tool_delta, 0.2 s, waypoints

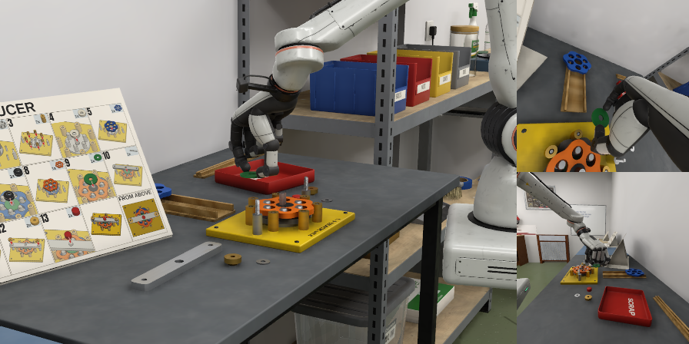R -8 419 1681, 1 100 -1, -51 2 86, 25, tips 24 34 155, 24 96 157, 9 63 91, -14 61 81, -31 59 74. Base. Camera 501, 0 24 97, 100 0 0

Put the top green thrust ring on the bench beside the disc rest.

R503550511498500500485t500508497i501493497m500500500r499501498l500501499 B500500500
